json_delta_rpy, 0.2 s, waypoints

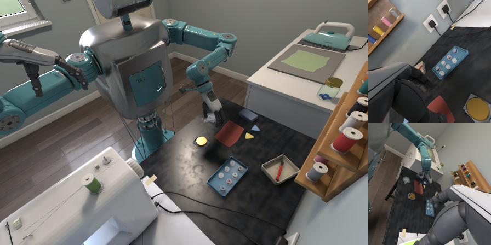R 310 -360 452, 0 0 -100, 50 87 0, 96, tips 15 -12 123, 21 106 124, 4 106 125. L 517 48 144, 0 0 -100, -99 12 0, 58, tips 15 -10 124, 21 -83 125, 4 -83 125. Camera 841 -398 693, -53 46 -71, 72 69 -9

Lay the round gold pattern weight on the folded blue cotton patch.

{"done": true}
